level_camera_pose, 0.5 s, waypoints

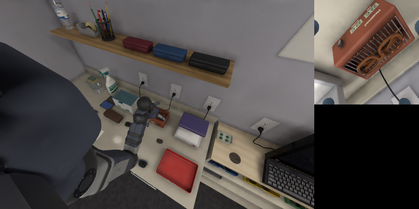R -27 637 418, 13 92 37, 44 -39 81, 150, tips 0 -86 147, 86 0 147, 0 86 147, -86 0 147. Base. Head 122 52. Camera 813, 0 78 62, 100 0 0
R493659354513592537544461581150t500500500i500500500m500500500r500500500 B500500500 E500500

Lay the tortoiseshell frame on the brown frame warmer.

R490658344514591539544459580150t500499499 E499500
